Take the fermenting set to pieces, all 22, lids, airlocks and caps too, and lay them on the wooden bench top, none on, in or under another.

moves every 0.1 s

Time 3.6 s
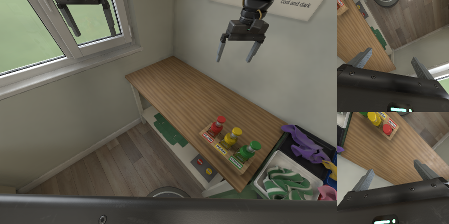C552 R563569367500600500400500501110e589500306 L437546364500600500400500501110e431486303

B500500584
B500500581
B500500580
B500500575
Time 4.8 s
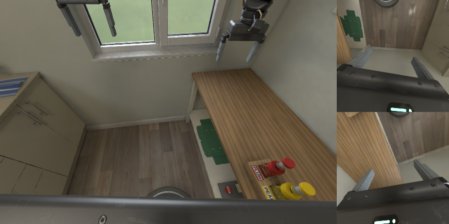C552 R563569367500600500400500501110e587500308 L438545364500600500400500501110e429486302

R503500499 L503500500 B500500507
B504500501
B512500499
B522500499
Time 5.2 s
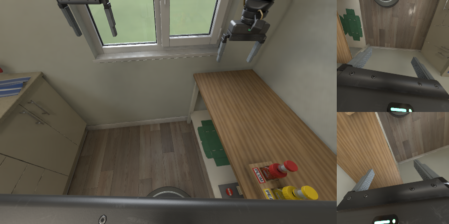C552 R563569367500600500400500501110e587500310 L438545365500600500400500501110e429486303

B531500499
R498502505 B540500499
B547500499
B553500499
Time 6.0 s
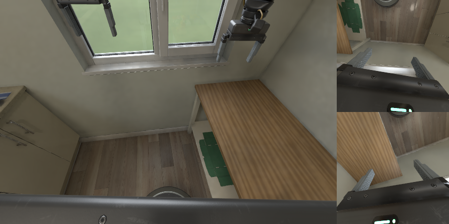C552 R563569366500600500400500501110e587500306 L438545364500600500400500501110e429486298

B567500499
B566500499
B561500498
B557500498
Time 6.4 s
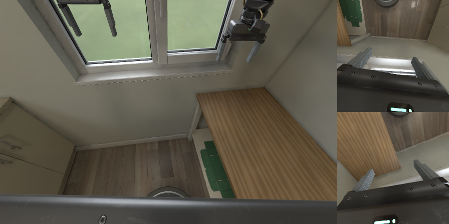C552 R563569366500600500400500501110e587500305 L438546364500600500400500501110e429486298

B552500499
B545500499
B536500499
B528500499
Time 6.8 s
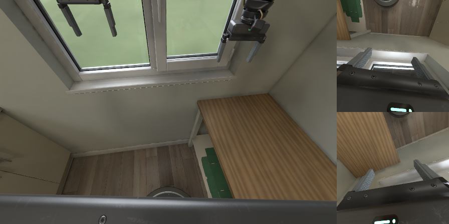C552 R563570366500600500400500501110e587500308 L438546364500600500400500501110e429486301

B519500500
B510500500
B503500498
B500500492
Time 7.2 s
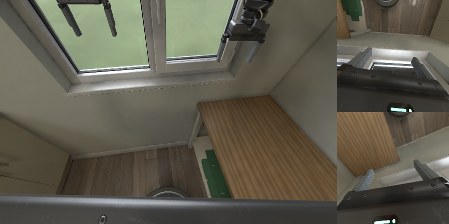C552 R563569366500600500400500501110e587500309 L438545364500600500400500501110e429486301

B499500485
B499500476
R503501501 B500500469
L503500501 B500500462
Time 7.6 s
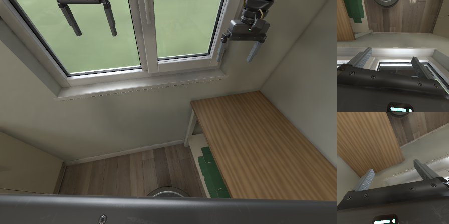C552 R563569366500600500400500501110e587500309 L438545364500600500400500501110e429486302

B500500455
B500500449
R501499498 B500500443
B500500437
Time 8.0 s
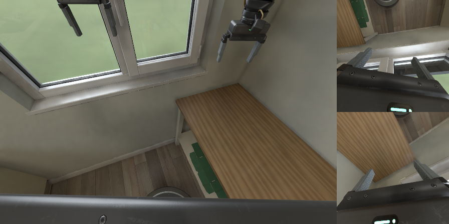C552 R564569366500600500400500501110e585500311 L438545364500600500400500501110e428486300

L501500500 B500500433
L502500500 B500500428
R501500499 B500500423
B500500420
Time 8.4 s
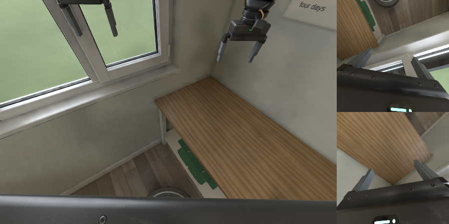C552 R564569366500600500400500501110e585500311 L439546364500600500400500501110e427486299

L501499499 B500500417
B500500417
B500500415
B500500414
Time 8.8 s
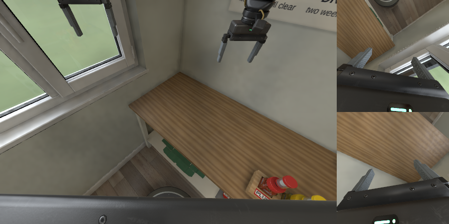C552 R564569366500600500400500501110e587500308 L439545365500600500400500501110e430486302

B500500413
B500500415
B500500416
B500500418
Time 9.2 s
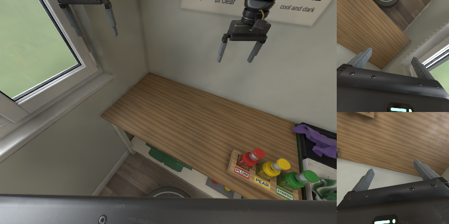C552 R564569366500600500400500501110e587500308 L439545365500600500400500501110e430486302

B500500420
B500500424
B500500428
B500500432
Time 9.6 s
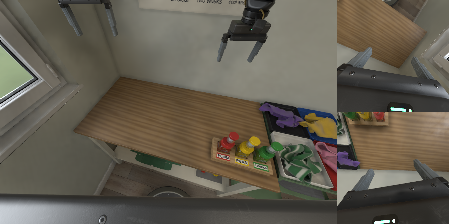C552 R564569366500600500400500501110e585500311 L439545365500600500400500501110e428486300

B500500438
B500500443
R499500500 L498500499 B500500449
B500500455
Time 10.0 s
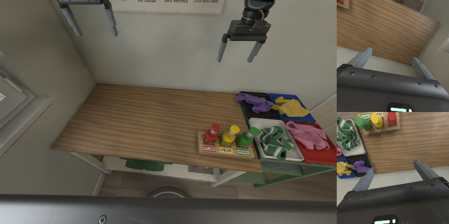C552 R564569366500600500400500501110e587500309 L439545364500600500400500501110e429486302

B500500463
R498499500 B500500470
B500500477
B500500484
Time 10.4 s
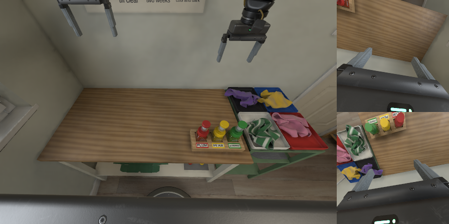C552 R564569366500600500400500501110e586500309 L438545364500600500400500501110e429486301

R498500500 L498500499 B500500492
hold
hold
hold
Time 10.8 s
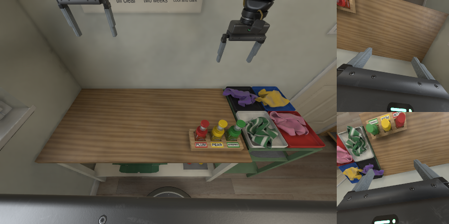C552 R563569366500600500400500501110e587500309 L438545364500600500400500501110e429486301

hold
hold
R500506496504498502462e521500493 L502506495500504500460
R498514491509496505500e543502484 L504513489500508500460e477496493
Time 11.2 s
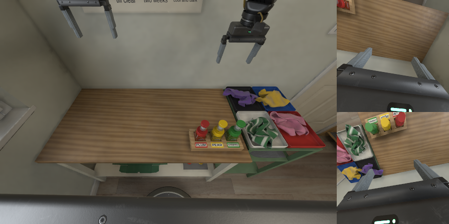C552 R563571365498600503400499500110e589500308 L439547363500600500400500505107e427486301

R496523484515494510500e569515478 L508523480500514500460
R495529478520492513500e580530474 L512529473500519500460
R495534474525490516500 L515534469500524500469
R493539471529488518500 L517540467500527500500
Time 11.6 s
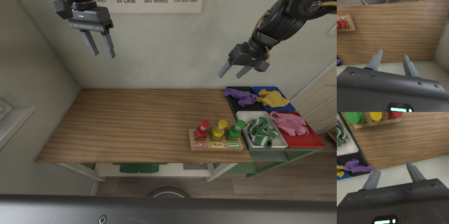C552 R561583357479593530403483485072e618510299 L443560353499600500405499532054e412486299

R490541469531487520500 L517544465500529499500
R489541466531487520500 L516546463500529499500
R490537466529488519500 L515543464500528499500
R492533468527489518500 L514539467499526499500
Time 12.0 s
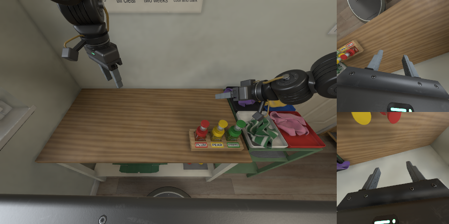C552 R557599344450565557414470459072e645539281 L450578338500600501426499567054e402492300

R494530470525490516500 L513536470499524500500e497510508
R495528471525492515500 L512535472500522500500e501509509
R496526472524493514500 L512534473500521500500e504510511
R496523470525496513500 L512534473499521499500e505513513
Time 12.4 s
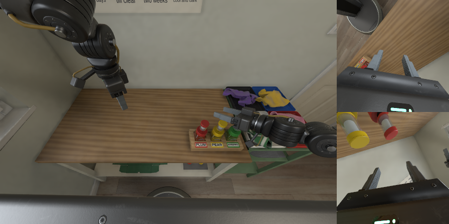C552 R554609334434537566425470441072e654563263 L454590328499600501447499585054e401496304

R494517469526501512500 L511532474499521499500
R494515466527506511500 L511531475500521500500
R493513462527509511500e478569507 L509526479500517500500
R494512459528512512500e469579503 L507519484500512500500
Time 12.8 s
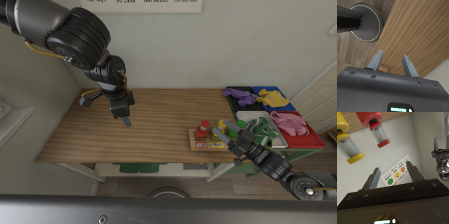C552 R552615318436496577425482436072e650584261 L459603318500600500474500597054e406502310

R492515462525514510500e463582493 L504511491500507500500
R489523469517516505500e460578479
R486533485503518499500e461567472 L499501498
R484542503488520493500e461556470 L499500499
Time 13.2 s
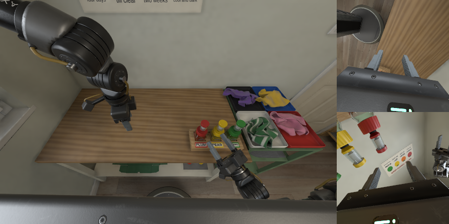C552 R548623309452479585415488449072e636613255 L460606316500600500478500598054e408503311

R484549515477521489500e458551471
R486552518472521487500e450550469 L500500501
R490550515470521487500e441550465
R495545508471520487500e431547461
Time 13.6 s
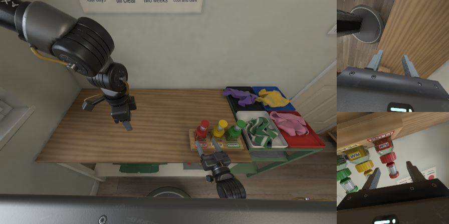C552 R543643315479516596402491480072e617633243 L460606316500600500478500598054e408503311

R499536502475516489500e432538461
R501525499482512492500e443526468
R502514498489507496500e461514479
R501506499e480505490
